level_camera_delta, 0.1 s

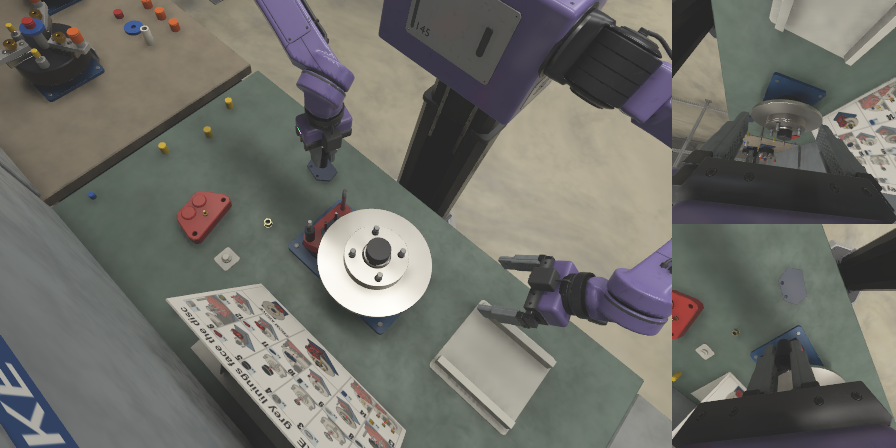R 5 701 496, 0 100 1, 90 0 43, 22. L 320 689 218, -55 77 32, -51 0 -86, 94. Base. Camera 888, 4 90 44, 100 -5 0

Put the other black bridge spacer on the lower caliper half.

R532500465499500499494 L500500500 B500500500
